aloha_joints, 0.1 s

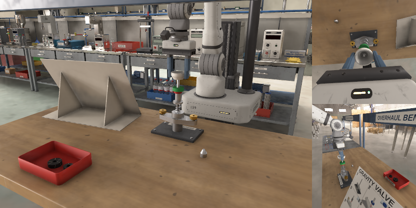R joints -2 3 117 0 59 2, 457 15 232, 0 0 -100, 1 -100 0, 53. Torso joints 505. Base. Camera 1275 421 420, -81 -50 -31, -52 85 -1
[-0.038, 0.057, 2.050, -0.001, 1.035, 0.027, 0.48, 0.505, 0.000, 0.000, 0.000]

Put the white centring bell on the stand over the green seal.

[-0.038, 0.060, 2.054, -0.001, 1.030, 0.028, 0.45, 0.505, 0.000, 0.000, 0.000]
